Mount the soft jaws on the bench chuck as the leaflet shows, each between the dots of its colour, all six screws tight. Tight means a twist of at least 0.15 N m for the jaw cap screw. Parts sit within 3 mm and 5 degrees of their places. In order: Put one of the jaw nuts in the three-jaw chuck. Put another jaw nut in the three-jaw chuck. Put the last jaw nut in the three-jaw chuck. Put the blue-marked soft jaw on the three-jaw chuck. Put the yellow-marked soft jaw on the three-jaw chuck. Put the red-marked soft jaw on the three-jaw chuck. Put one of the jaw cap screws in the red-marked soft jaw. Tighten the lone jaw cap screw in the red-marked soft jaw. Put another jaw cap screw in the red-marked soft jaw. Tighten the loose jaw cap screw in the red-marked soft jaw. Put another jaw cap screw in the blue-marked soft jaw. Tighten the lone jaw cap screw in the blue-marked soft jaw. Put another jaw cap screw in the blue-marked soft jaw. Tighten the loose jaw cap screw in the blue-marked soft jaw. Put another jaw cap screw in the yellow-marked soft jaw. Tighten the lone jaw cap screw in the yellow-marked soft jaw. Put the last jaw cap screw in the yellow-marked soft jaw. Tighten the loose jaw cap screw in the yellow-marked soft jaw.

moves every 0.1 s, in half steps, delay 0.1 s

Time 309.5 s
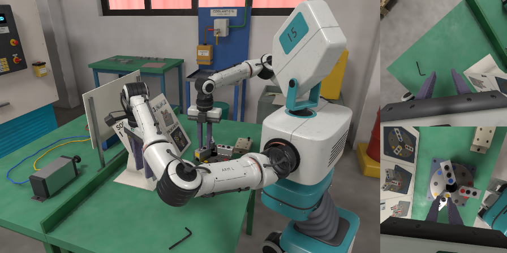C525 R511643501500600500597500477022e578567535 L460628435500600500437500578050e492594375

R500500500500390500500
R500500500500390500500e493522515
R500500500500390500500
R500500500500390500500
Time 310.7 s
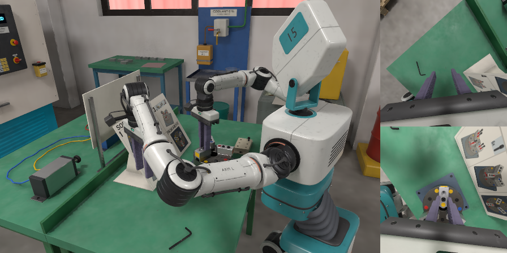C525 R511643500500600499429500571022e573583544 L460628435500600500437500578050e492594375

R500500500502390501500
R500500500502390501500e494512501
R501500498500390500500
R500500500500390500500
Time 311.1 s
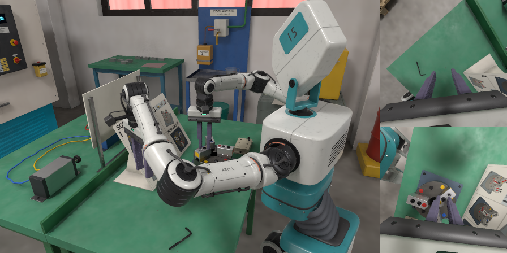C525 R511643501500600500400500506022e572586544 L460628435500600500437500578050e492594375

R500502500500390500500e496514502
R500500500500390500500
R500500500500390500500e497508501
R500500500500390500500
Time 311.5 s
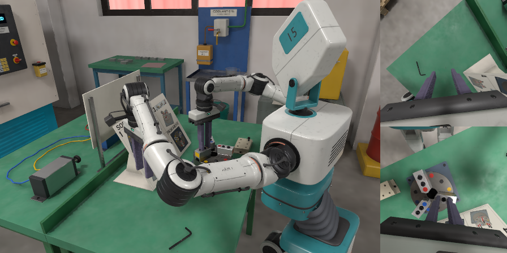C525 R511643501500600500429500430022e571589545 L460628435500600500437500578050e492594375

R500500500500394500500
R500500500500410500500
R500500500500432500500e500502500
R500500500500462500500
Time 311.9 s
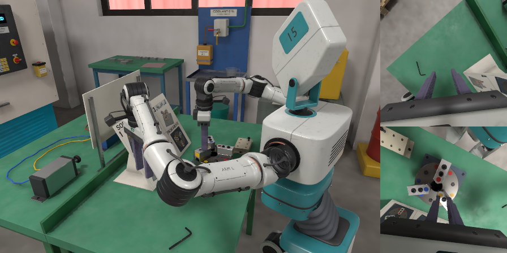C525 R511643501500600500504500400022e570591545 L460628435500600500437500578050e492594375

hold
hold
R498500499500500500478
hold
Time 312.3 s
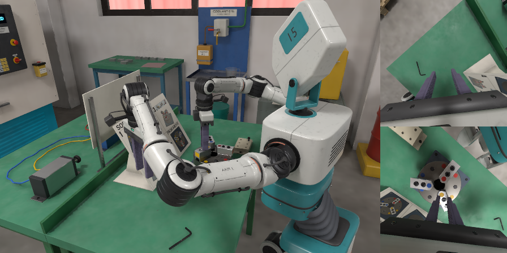C525 R511643501500600500514500401022e570591544 L460628435500600500437500578050e492594375

R500500500
hold
hold
hold
R502500501500544500500
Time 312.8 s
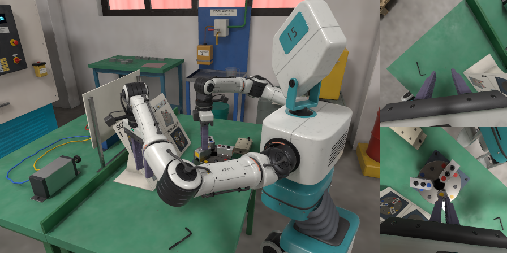C525 R511643500500600500515500401010e570591544 L460628435500600500437500578050e492594375

R502500501500586500500
R502500501500600500500e504488500
R502500501500602500500
R500500500500602500500
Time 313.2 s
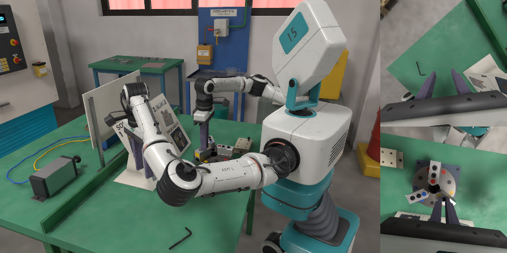C525 R511643500500600500456500410010e571590545 L460628435500600500437500578050e492594375

R500500500500600500500e504486498
R500500500500600500500
R500500500501602498500
R500500500501602498500e503484495
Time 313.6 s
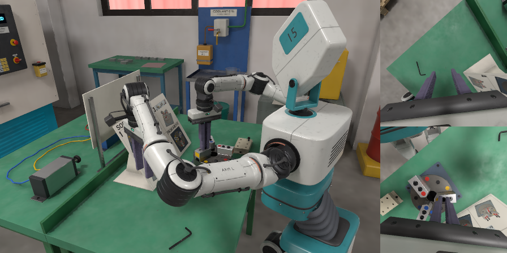C525 R511643501500600500406500466010e571588545 L460628435500600500437500578050e492594375

R500500500500602500500
R500500500500602500500
R500500500500600500500e505482496
R500500500500600500500
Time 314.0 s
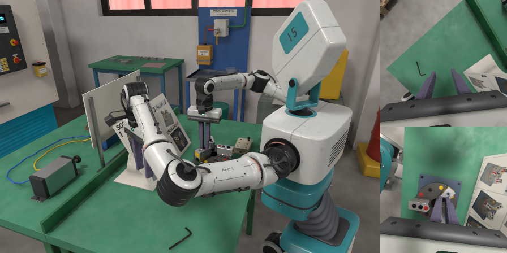C525 R511643501500600500409500541010e572585544 L460628435500600500437500578050e492594375

R500500500500602500500
R500500500500602500500e504482493
R500500500500602500500
R499500502500602500500
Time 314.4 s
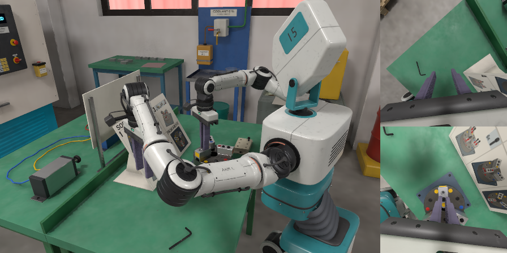C525 R511643500500600500463500593010e573581543 L460628435500600500437500578050e492594375

R499500502500602500500e504480490
R499500502500602500500
R499500502500600500500e504476486
R499500502500600500500
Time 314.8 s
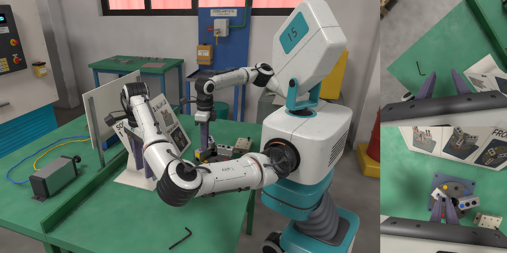C525 R511643500500600500538500592010e575577542 L460628435500600500437500578050e492594375

R499500502500602500500
R499500502501602498500e507478485
R499500502501594498514
R499500502502560501511
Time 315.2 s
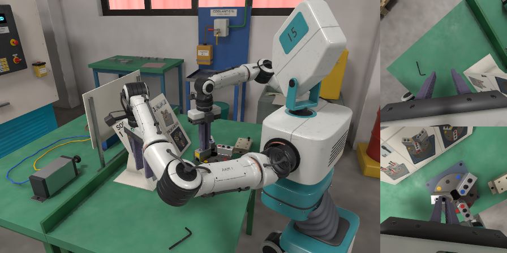C525 R511643500501600499591500541011e576572539 L460628435500600500437500578050e492594375

hold
R500500500500504500500
R500500500500498500500
R500500500500488500500
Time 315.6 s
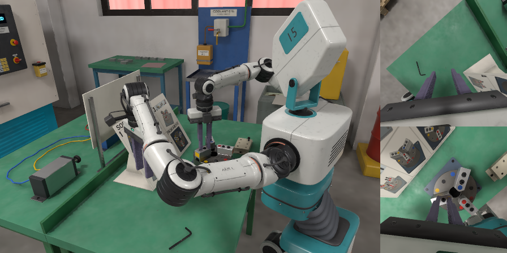C525 R511643501500600500597500525022e576571538 L460628435500600500437500578050e492594375

R500502500500476500500
R500502500500472500500
R500504500500470500500
R500504500500470500500
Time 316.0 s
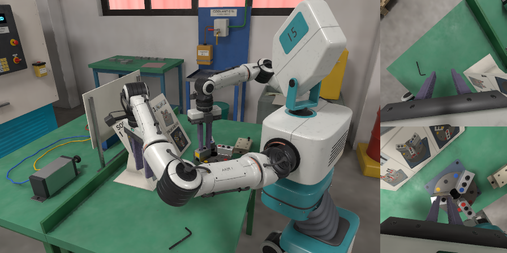C525 R511643500500600500591500541022e576572539 L460628435500600500437500578050e492594375

R499506502500474500500
R499506502500484500500
hold
hold
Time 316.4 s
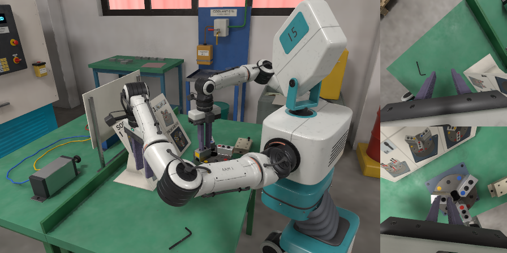C525 R511643500500600500584500554022e576573540 L460628435500600500437500578050e492594375

R499506502500500500478
hold
hold
hold
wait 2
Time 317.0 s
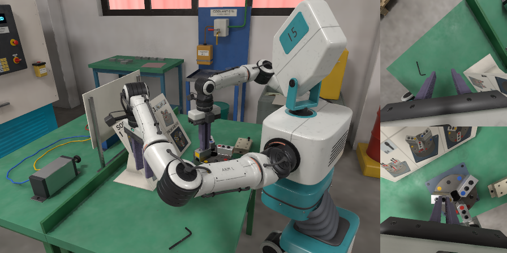C525 R511643500500600500584500555011e576574540 L460628435500600500437500578050e492594375

R500506500500504500500
R500506500500532500500e503488492
R500506500500562500500
R500506500500578500500
R500506500500576500500
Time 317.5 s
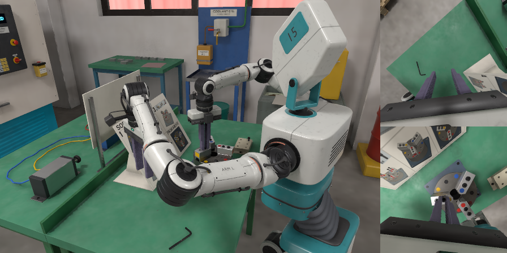C525 R511643501500600500596500528011e576571538 L460628435500600500437500578050e492594375

R501506498500550500500
hold
hold
hold
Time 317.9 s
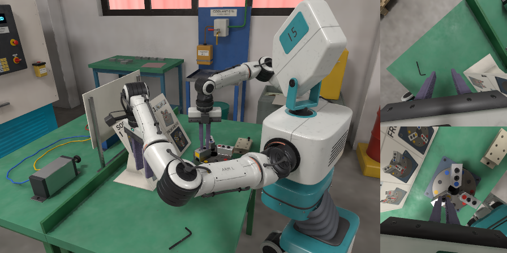C525 R511643501500600500600500499012e577570537 L460628435500600500437500578050e492594375

R500500500500500500500
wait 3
R500500500500500500515
R500500500500500500512
hold
hold
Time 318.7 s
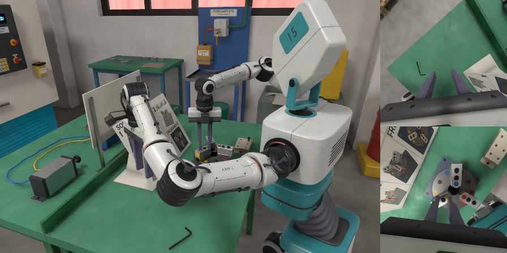C525 R511643501500600500600500500026e577570537 L460628435500600500437500578050e492594375

hold
hold
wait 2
R502488501500502500500
R506476506500498500500
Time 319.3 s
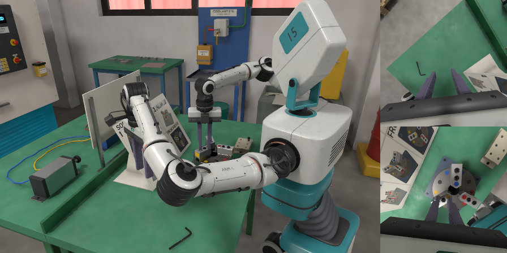C525 R511642501500600500600500499024e577570537 L460628435500600500437500578050e492594375

R526470526500482500500
R550474548500464500500
R563482564500448500500e559492571
R570492573499436497500e566500575
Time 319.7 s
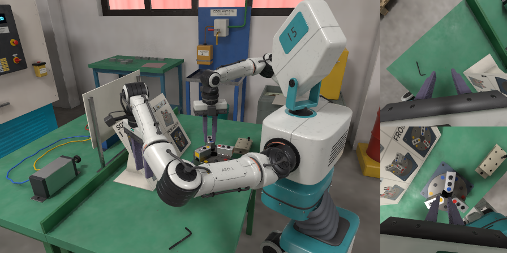C525 R520637510499600500597501523024e586567548 L460628435500600500437500578050e492594375

R571500574499426497500e568512576
R573504575501420498500e569522575
R574510573501416498500e571530571
R573516572501414498500e572538565
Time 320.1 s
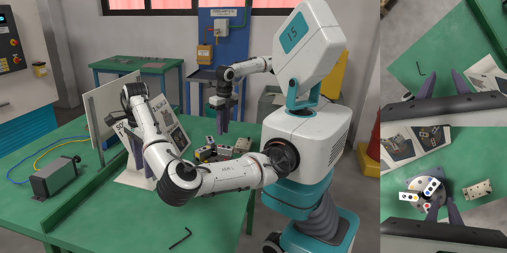C525 R536638526499600500567501574024e602571565 L460628435500600500437500578050e492593375

R571524571501412498500e574542559
R570528573499410497500e574546552
R569534570499412497500e575548546
R567538569501416498500e578548538
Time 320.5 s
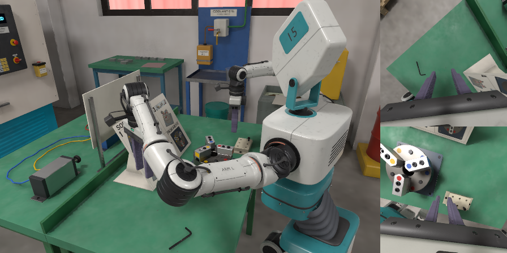C525 R549643541499600499515501599024e614579574 L460628435500600500437500578050e492594375

R566540568503420499500
R564544567501424498500
R562548563501432498500
R554552556501444498500
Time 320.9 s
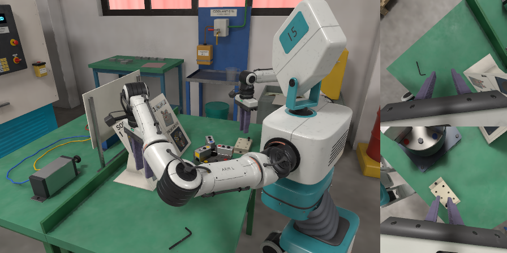C525 R565653557500600499452500588024e636593582 L460628435500600500437500578050e492593375

R537550538501464498500
R520546520500480500500
R507536507
R502524501502498501476
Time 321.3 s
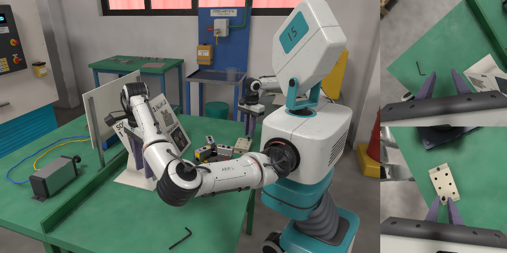C525 R571663563500600499437501578024e643598583 L460628435500600500437500578050e492593375

R500512500e497494498
Re501492498
hold
hold
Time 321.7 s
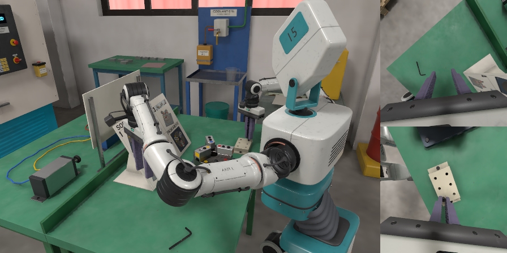C525 R571665563500600500437500577011e644598583 L460628435500600500437500578050e492594375

hold
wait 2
R500482500
R498460499500498500500
R494434494500484500500
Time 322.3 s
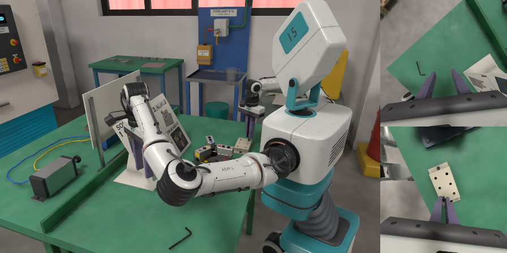C525 R571662563499600500437500577011e644598583 L460628435500600500437500578050e492594375

R489414488501468498500
R473406476501448498500
R459412460498432499500e440454490
R446426444500420500500
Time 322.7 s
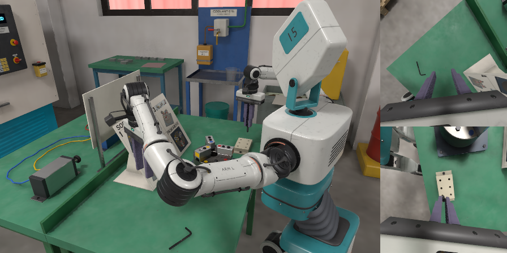C525 R567644558500600500416500555011e639592582 L460628435500600500437500578050e492594375

R435442435500414500500
R427458428500408500500
R424466426499404502500e402480471
R425472424499402502500e412470460
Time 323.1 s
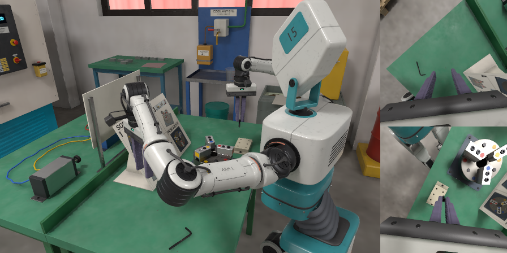C525 R552632544501600500400501491011e619584578 L460628435500600500437500578050e492594375

R425476424499402502500e414468452
R423482423499402502500e412482449
R422486422499402502500e412492444
R420492421499404502500e420486435
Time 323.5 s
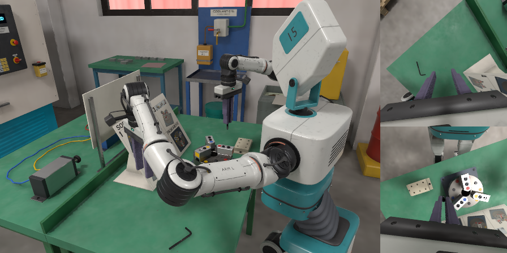C525 R536627527501600500433501426011e599579567 L460628435500600500437500578050e492593375

R420496421499406502500e425490428
R421500423500412504500e424504426
R421504423500420504500e429512422
R426510429499432502500e437512420
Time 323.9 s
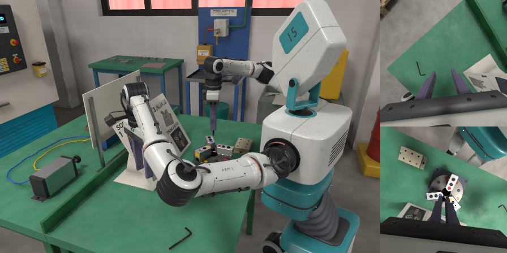C525 R519626509501600500496500400011e581577551 L460628435500600500437500578050e492594375

R437516439499446502500
R456520460501466503500
R477522481501484503500
R492514495499494502500
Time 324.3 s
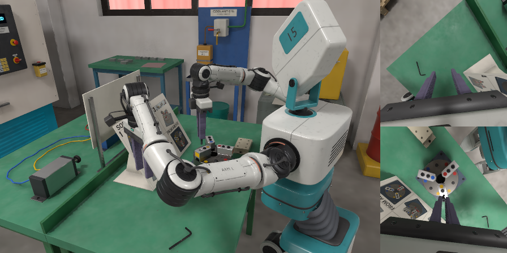C525 R508630497501600501530500405011e570580536 L460628435500600500437500578050e492594375

hold
hold
hold
hold
R500504500
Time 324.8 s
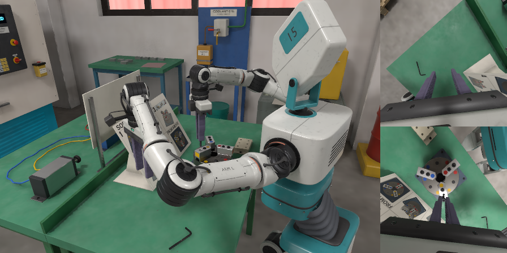C525 R507631497500600500532500405011e569582535 L460628435500600500437500578050e492594375

R500510500
R499512502
R499510502
R500510500
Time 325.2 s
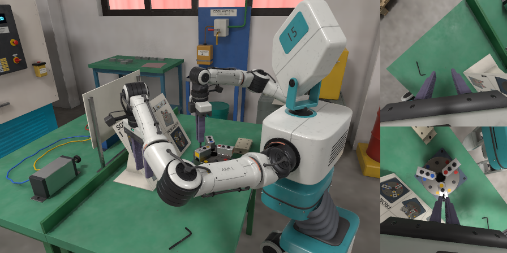C525 R507633497500600500532500405011e569582536 L460628435500600500437500578050e492594375

R501512498
R500512500
R500510500
R500510500
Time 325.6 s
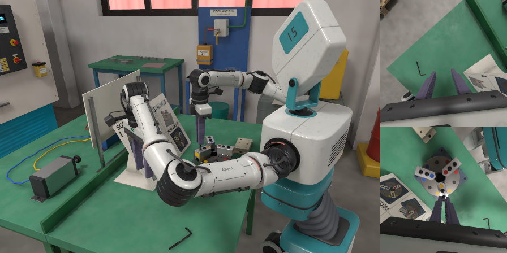C525 R507635497500600500532500405011e569584537 L460628435500600500437500578050e492594375

R500512500
R500512500
R500510500
R500510500
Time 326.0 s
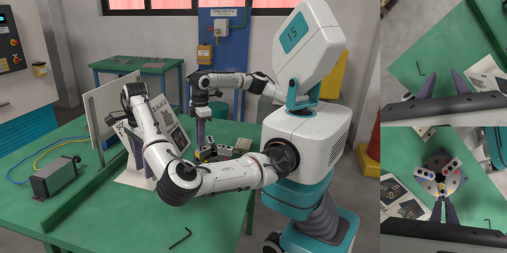C525 R507638497500600500532500405011e568585537 L460628435500600500437500578050e492594375

R500510500
R500512500
R500512500
R500510500
